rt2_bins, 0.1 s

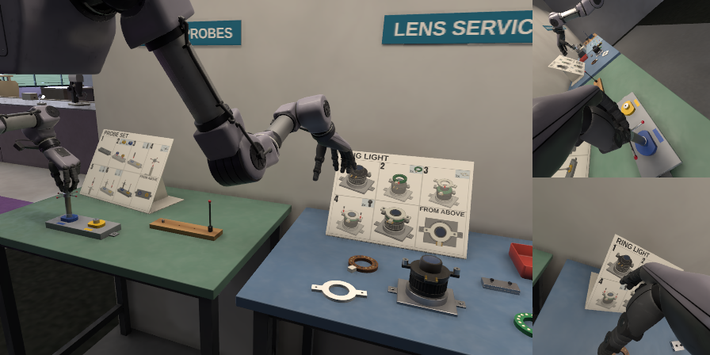R 585 -428 1120, 7 2 -100, 91 -41 5, 96, tips 15 -12 123, 26 105 124, 5 106 125, -16 106 122, -40 102 103. L 388 412 1015, 1 0 -100, 1 100 0, 5, tips 16 -37 124, 21 -53 124, 5 -59 125, -12 -43 56, -28 -40 50. Base. Camera -449 -623 1399, 90 34 -28, 36 -93 2

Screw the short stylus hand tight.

0 128 128 128 128 128 128 0 128 128 128 128 128 128 128 128 128 128 128 128 128 128 128 128 128 128 128 128 128 255 128 132 130 128 126 129 128 125 129 128 128 128 128 128 128 128 128 128
